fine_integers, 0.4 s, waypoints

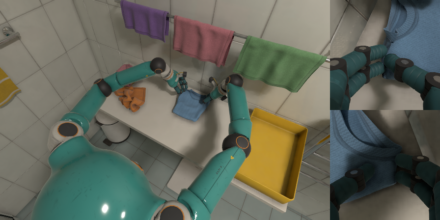R 703 -39 886, 11 46 -88, 97 -25 -1, 24, tips 0 -21 146, 12 20 147, -12 20 147. L 662 88 931, 47 -35 -81, -84 -45 -29, 0, tips 0 7 144, 12 -6 145, -12 -7 145. Base. Camera 35 -258 1667, 48 37 -79, 58 -81 -2
70284,-3917,88644,-21975,-17038,-5457,2408,0,-2125,14557,1152,2002,14660,-1151,1984,14670,66212,8846,93085,24725,-16238,9448,0,0,743,14389,1151,-577,14537,-1152,-655,14533,0,0,0

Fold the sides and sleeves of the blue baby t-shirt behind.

70308,-3966,87902,-22045,-17049,-5424,2173,0,-1932,14549,1152,1803,14660,-1152,1879,14641,66195,8808,93096,24719,-16241,9449,7,0,619,14367,1151,-353,14442,-1152,-491,14454,-1,25,0
